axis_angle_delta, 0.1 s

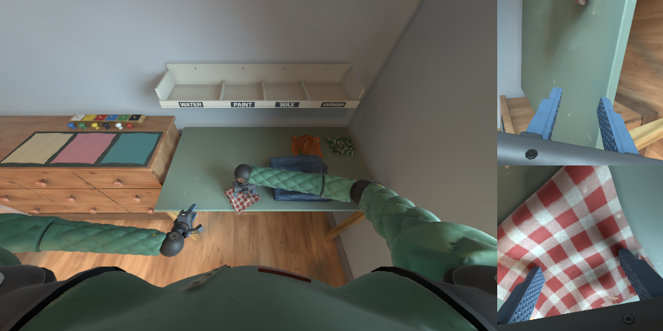R 582 26 777, 0 0 -100, 21 -98 0, 87. L 460 271 836, 84 -10 -53, -52 9 -85, 42. Base. Head 0 52. Camera 136 4 1621, 61 0 -79, 0 -100 0

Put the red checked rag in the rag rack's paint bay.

right position: -0.9 -0.3 0.0; rotation: -0.01 0.01 -1.00 8.5
left position: 0.0 0.0 0.0
base: 0.0 0.0 0.0
